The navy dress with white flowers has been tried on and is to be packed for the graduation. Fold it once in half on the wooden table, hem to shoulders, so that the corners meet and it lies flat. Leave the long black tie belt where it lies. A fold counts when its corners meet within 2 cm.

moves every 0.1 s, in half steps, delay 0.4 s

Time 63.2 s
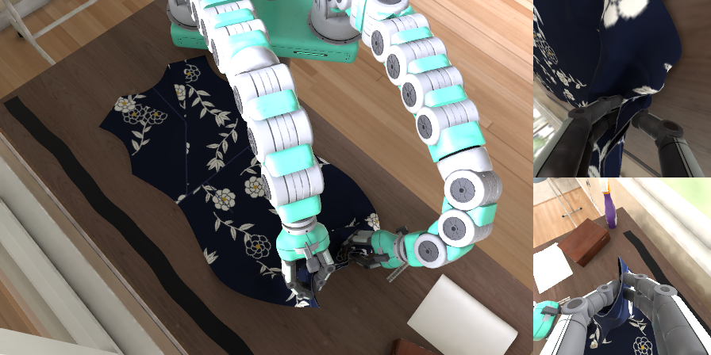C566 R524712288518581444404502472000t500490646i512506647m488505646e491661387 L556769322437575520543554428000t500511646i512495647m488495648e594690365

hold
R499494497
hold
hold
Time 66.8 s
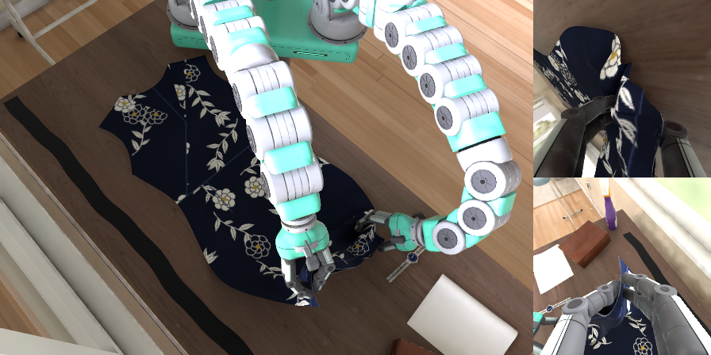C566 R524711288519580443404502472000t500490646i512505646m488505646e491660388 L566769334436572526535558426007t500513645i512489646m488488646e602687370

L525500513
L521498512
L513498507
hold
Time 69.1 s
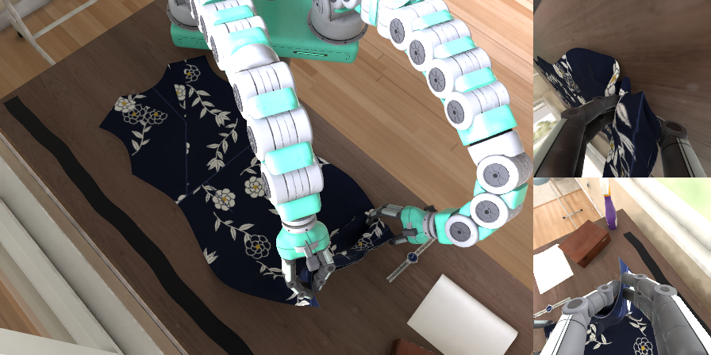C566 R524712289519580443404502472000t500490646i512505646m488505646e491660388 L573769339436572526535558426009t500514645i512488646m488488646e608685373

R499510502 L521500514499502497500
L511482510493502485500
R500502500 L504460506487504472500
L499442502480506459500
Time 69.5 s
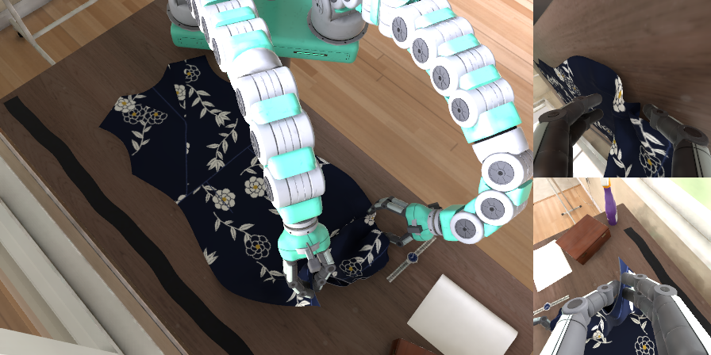C566 R525716289518581445404502471000t500490646i512505646m488505646e492661388 L577770341436572526535558426059t500539646i512462647m488464647e610685374

L496436499478508454500
R500498500 L486434485476512449500
L476438471475518445500
L462454453478528443500
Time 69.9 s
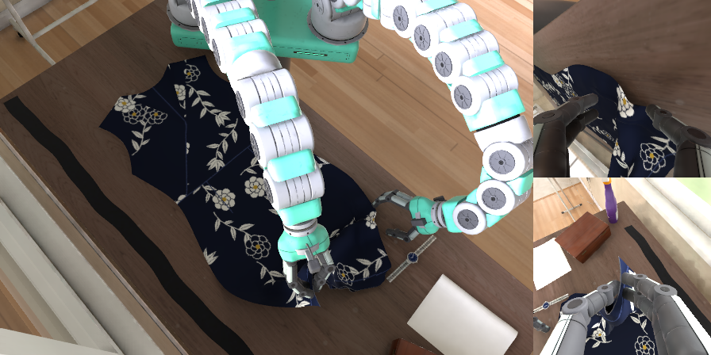C566 R525718290518582445404502471000t500491646i512505646m488505646e492662388 L580767343444579523540550423066t500542646i512459647m488459646e607675377

L452476445483536447500
L449496440489546454500
L453508441493552459500
L457514447496552463500
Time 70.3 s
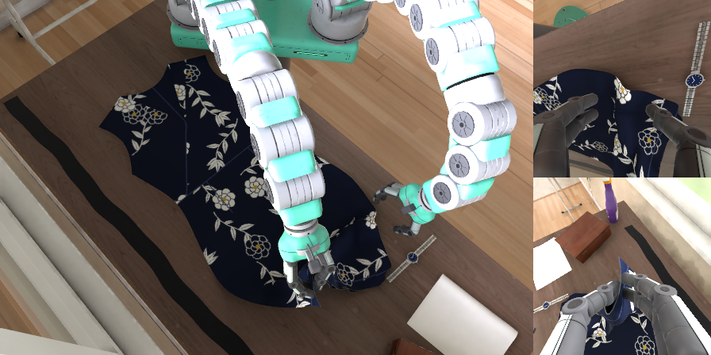C566 R525718290518582446404502471000t500491646i512505646m488505646e492662387 L579754340476596511545521413066t500542645i512459647m488459646e585653385

L463518455499548468500
L470518466501538473500
L479516476503530480500e471546492
L486508485502518488500e488532498
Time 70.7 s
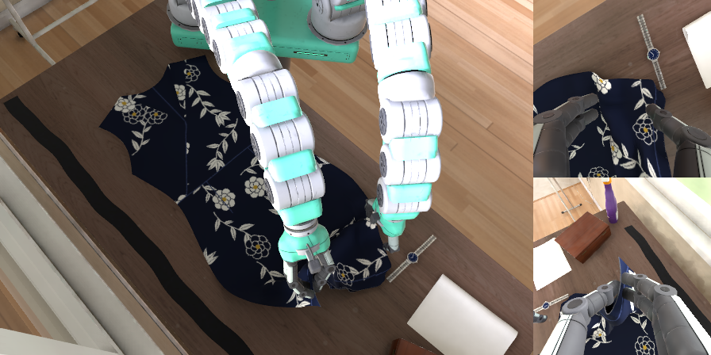C566 R525718290518582445404502471000t500491646i512505646m488505646e492662388 L570752328511599504521502402066t500542645i512459647m488459646e559655383

L496506492501508496500
L499502497
hold
R500500500
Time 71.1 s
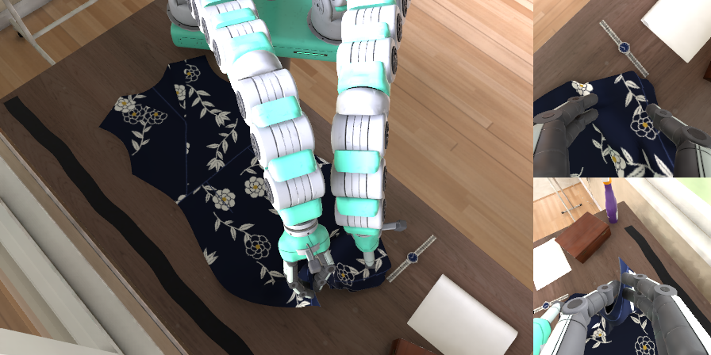C566 R525718290518582445404502471000t500491646i512505646m488505646e492662388 L564754321531595499493501400066t500542645i512459647m488459646e548664380

hold
L505504493500498500500
L516510480500494500500
R498498499 L528520468499490502500
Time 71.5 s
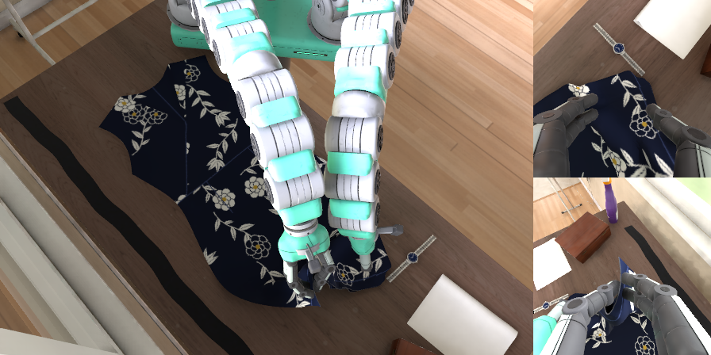C566 R525718290518582445404502471000t500491646i512505646m488505646e492662388 L564755320533594498489502401066t500542645i512459647m488459646e548666380

R497498497 L541526457499484502500
R495498496 L546530448497482503500
R495498496500502500500 L547536451497482501500
R497496497 L543544456497486501500
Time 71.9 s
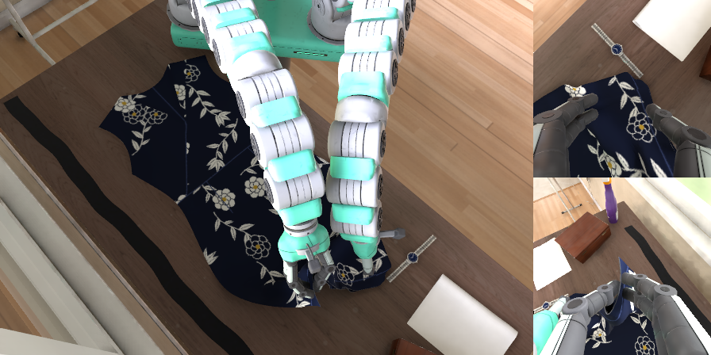C566 R525718290518582445404502471000t500491646i512505646m488505646e492662388 L566757317533594499492502400066t500542645i512459647m488459646e550668378

R499498497 L531554466497488501500
R498498495498500499500 L521556476498492499500
R498498495 L506556489
R497498497 L501542496
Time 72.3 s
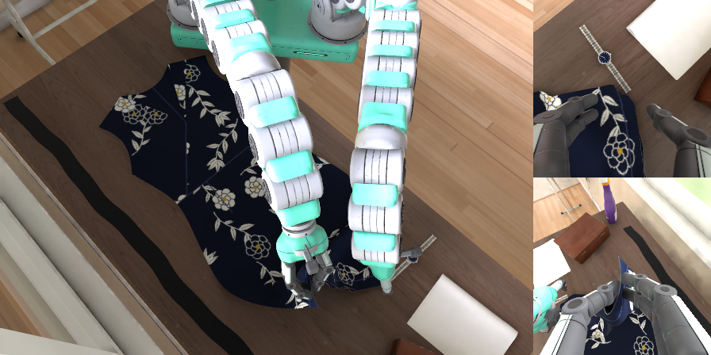C566 R524717289518582445404502472000t500491646i512505646m488505646e491662387 L575763308531595503504501400066t500542645i512459647m488459646e560681368

R496498499 L498526499
R495498496 L495512502
R497496497 L490504509498504499500
R497498497498502499500 L479504516500508500500
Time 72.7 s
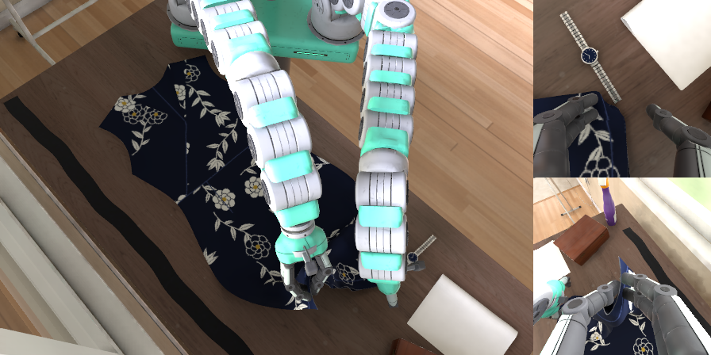C566 R524717288518581444404502472000t500491646i512505646m488505646e491662387 L578774304531595504509501400066t500542645i512459647m488459646e563695362

R497498497 L471504528500510500500
R497498497 L461502533498512499500m500498501
R497498497 L460504537499514497500
R497500497498500499500 L460504537501514498500
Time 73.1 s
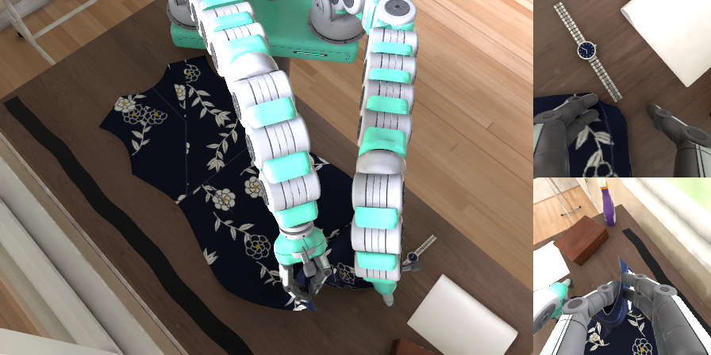C566 R523716288518581444404502472000t500491646i512505646m488505646e491663387 L577776305531595503507501400065t500542645i512459647m488460646e563695363

R497498497 L460504535501514498500m500496502
R497496497 L462504535501512498500
R497498497 L464504530499512497500m500495502
L471506528501510498500m500495501
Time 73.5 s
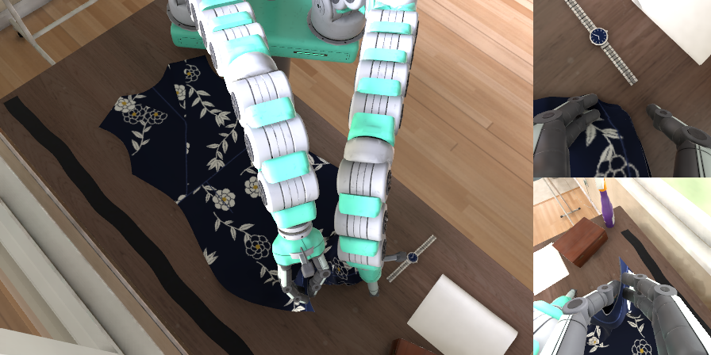C566 R522716287518581444404502473000t500491646i512505646m488505646e490662386 L570776311533595500498501400065t500542645i512459647m488461646e557687368

R498500499 L477506522501508498500e478496520
L485506512
L492506506m500495501
hold
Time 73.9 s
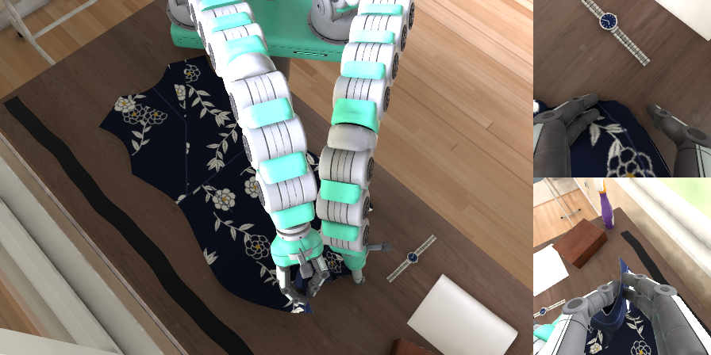C566 R522715286518580443404502473000t500491646i512505646m488505646e490663386 L563776317534594497489501401065t500542645i512459647m488461647e549681374

hold
hold
Lm500495500
hold
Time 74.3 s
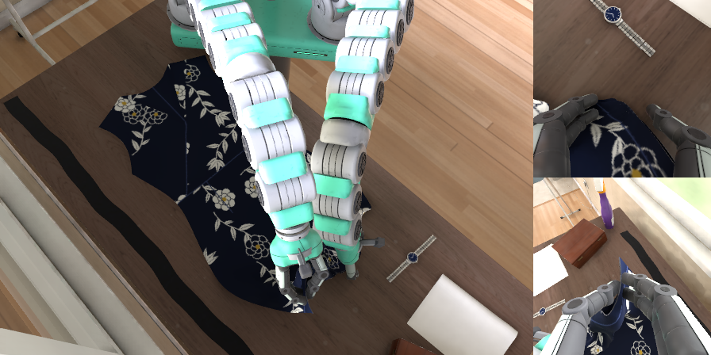C566 R521715286518580443404502473000t500491646i512505646m488505646e490662386 L560776320535594497486502401066t500542645i512459647m488459647e546681376

R500496500
R496486501498502499500
R494476500496502499500 Lm500496501
R491468501496502499500
R491466501496500499500
R491468501496500499500 Lm500497501
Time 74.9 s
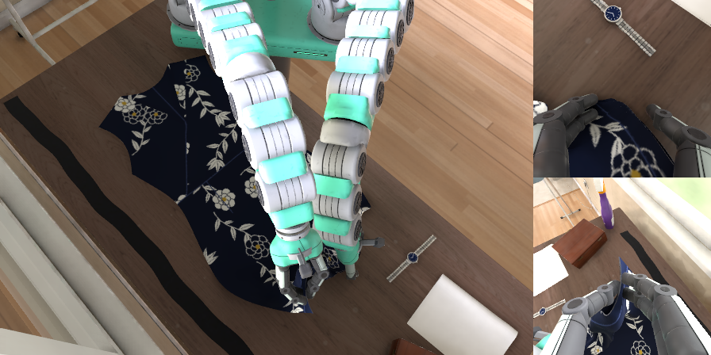C566 R521715286518580443404502473000t500491646i512505646m488505646e490662386 L560776320534594497486502401066t500542645i512459647m488458646e547681376

R494474500
R496486501
R497494501
hold
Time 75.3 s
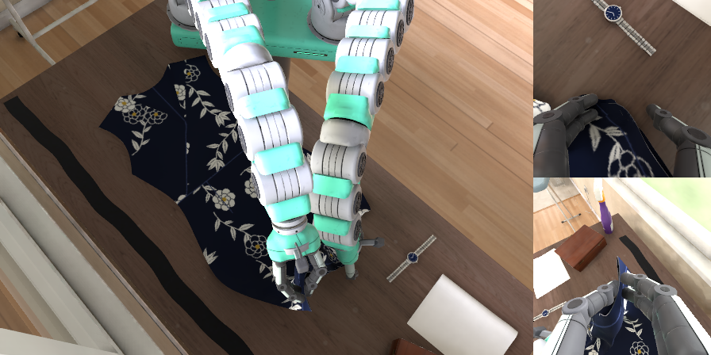C566 R519709286518578440404502474000t500491646i512505646m488505647e488659388 L560776320534594498486502401066t500542645i512459647m488458646e546681376

Lm500499502
hold
hold
Rt500526486i500482491m500482491 L501510503501500498500t500497500i500503500m500502501
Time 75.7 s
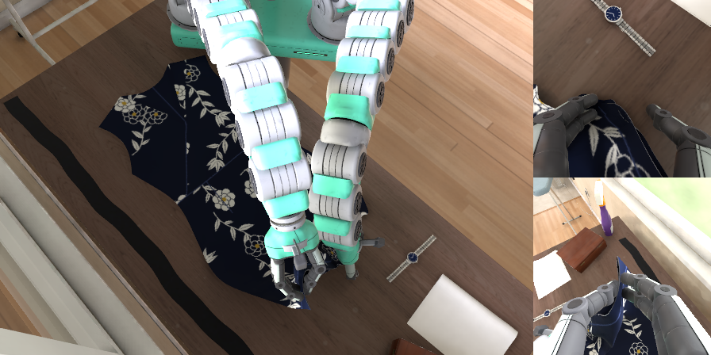C566 R519707287518578440404502474000t500490646i512505646m488505647e488657389 L560776320534594498487503401067t500542645i512459647m488457646e547681376

Rt500524487i500483492m500484492 L501510504503500499500t500495500i500505500m500505500
Rt500523488i500484492m500485492 L502510507503500499500
Rt500522489i500485493m500485493 L504510508t500495500i500505500m500505500
Rt500521489m500486493 L502508507t500495500i500505500m500505501
L502506507t500495500i500505500m500505501
R500500500t500520490i500486494 L502506507t500495500i500505500
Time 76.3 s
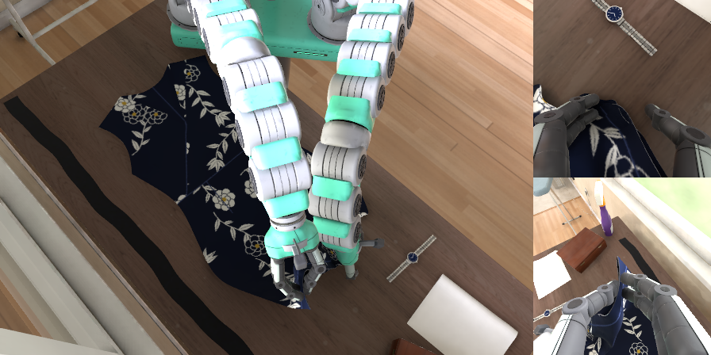C566 R519706287518578440404502474000t500490646i512505646m488505647e488656389 L560776320535594500487505401061t500539646i512462647m488460646e547682375

R502500501 L502506507t500495500i500505500m500504501
R502500501m500487494 L502508507t500495500i500506500m500504501
L502508507t500495500i500506500m500504501
R500502500 L502506507t500495500i500506500m500503501
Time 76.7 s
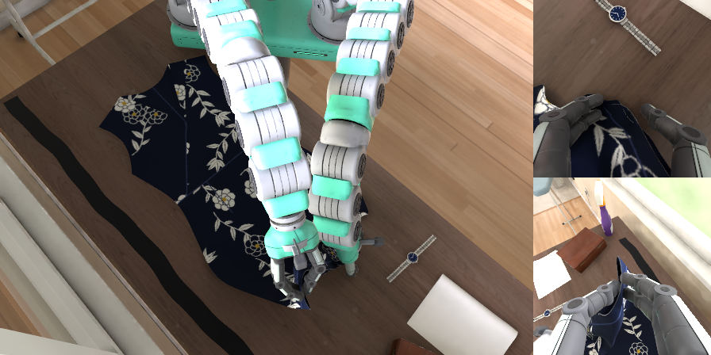C566 R519707287518578440404502474000t500490646i512505646m488506647e488657389 L560776321535594501487506401050t500533646i512467647m488465646e547681376

Ri500486494 L502506507t500495500i500506500m500503502
R501502503 L502506507t500495500i500506500m500503501
L502506507t500495500i500506500m500503501
R501502503 L504508508t500495500i500506500m500503501
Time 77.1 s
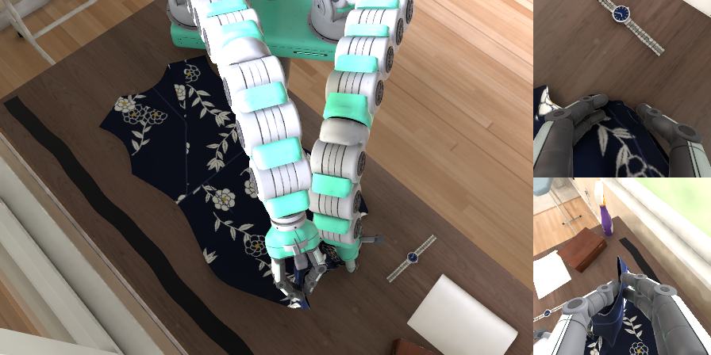C566 R519707287518578440404502474000t500490646i512506647m488506647e488657389 L561776323535594501487506401039t500528646i512473647m488470645e546680377

L504508508t500495500i500506500m500503501
R502504501 L502506507t500495500i500506500
R502504501 L502506507t500494500i500506500m500502502
R501504503 L502506507t500494500i500506500m500502502
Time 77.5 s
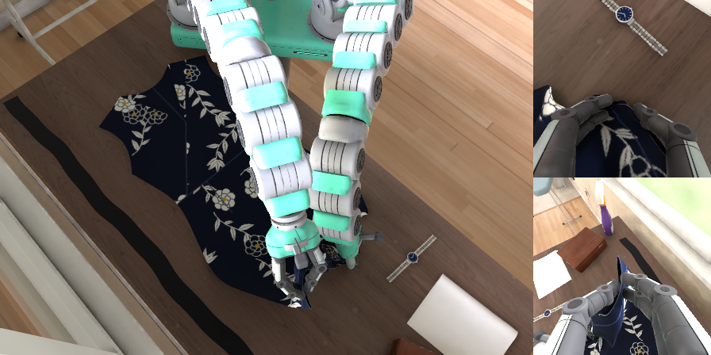C566 R519707287518578440404502474000t500490646i512506647m488506647e488656389 L561776324535594500487505401028t500522646i512480647m488474645e545679378

R501502503 L502506507t500494499i500507499
Lt500493499i500507499m500502501
Lt500493499i500507499m500502501
Li500506499m500502501
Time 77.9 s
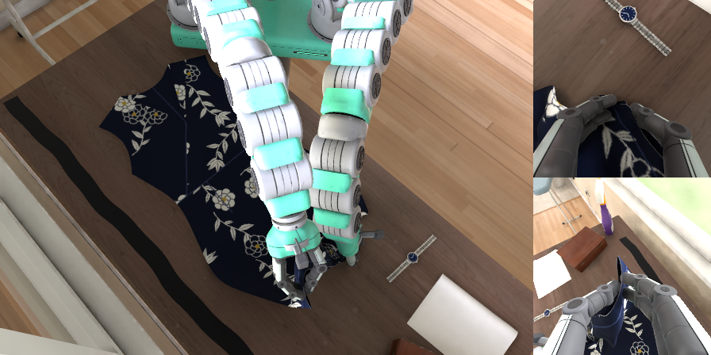C566 R520708287518578440404502474000t500490646i512506647m488506647e488656389 L561776325535594500487505401019t500518646i512485647m488478645e545678379

Lt500499499i500507499
Lt500496498i500504499m500499501
Lt500489496i500508497m500504500
Lt500483493i500511495m500508498
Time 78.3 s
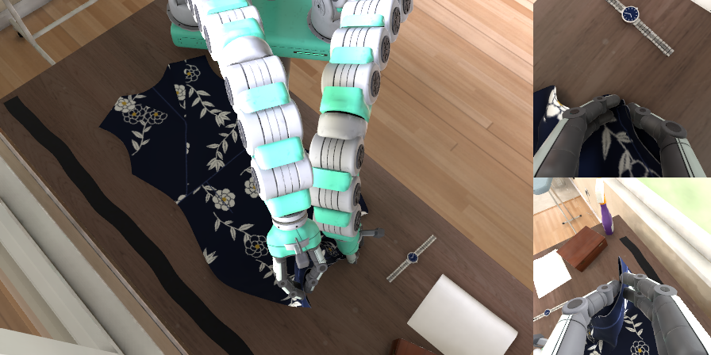C566 R520708288518578440404502474000t500490646i512506647m488506647e488656390 L561776326535594501487506401011t500513646i512489647m488481645e544678379

Lt500482492i500513494m500510498
Lm500509498
hold
hold
hold
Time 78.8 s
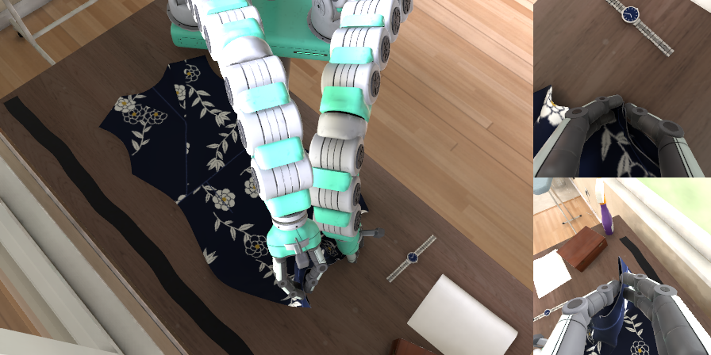C566 R520708288518578440404502474000t500490646i512506647m488506647e488656390 L561776326535594501487506401003t500508645i512493646m488484644e544678379

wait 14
L502490501498498499500
L504472501496496501500
L507442505491490501500i500512495
L512420508489486502500
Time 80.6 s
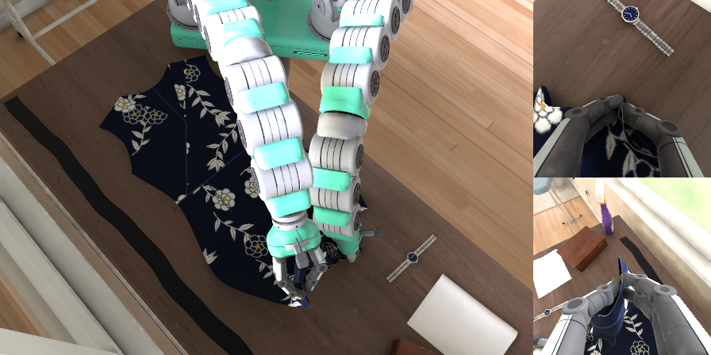C566 R520708288518578440404502474000t500490646i512506647m488506647e488656390 L561776326535594500487505401000t500506644i512493646m488487644e544678380

L519408511482480502500t500488494m500505498
L525408513477476505500
L528410516476474507500t500488494
L526414516478474507500
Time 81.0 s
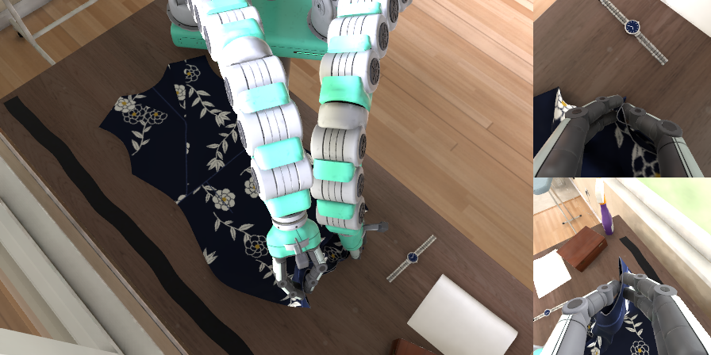C566 R520708287518578440404502474000t500490646i512506647m488506647e488656390 L562768327534594498491501400000t500506644i512493646m488488644e543673382

L526412518478472507500
L522414516478472509500i500513495
L523420514481472510500
L519428511484476509500
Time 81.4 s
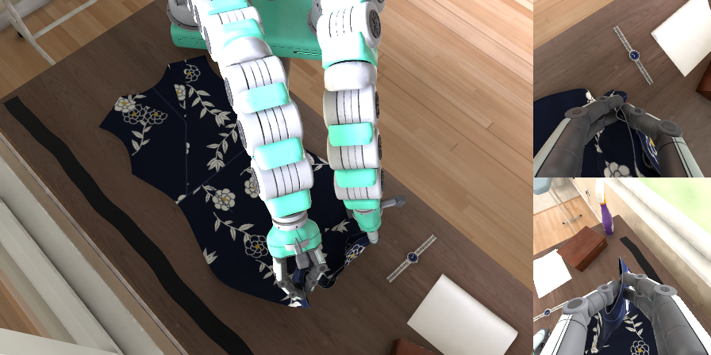C566 R520708287518578440404503474000t500490646i512506647m488506647e488656390 L567750329531594488508485401000t500506644i512493646m488488644e540656392

L516440510487480508500
L512454508490484505500
L506474506495490502500t500487494
L503490503
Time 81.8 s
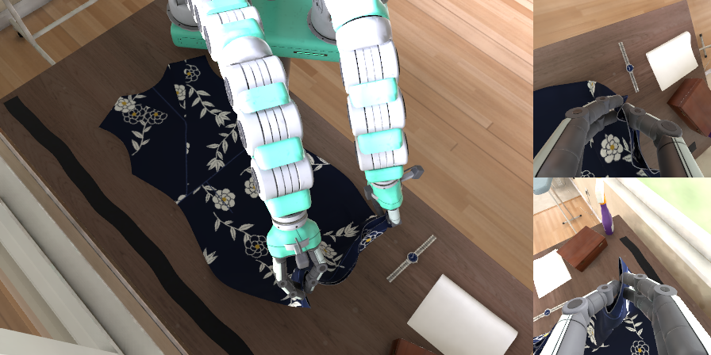C566 R520708287518578440404502474000t500490646i512506647m488506647e488656390 L572733332528594480528472408000t500506644i512493646m488488644e541641402

hold
Lm500505498
Li500514494m500506498
hold
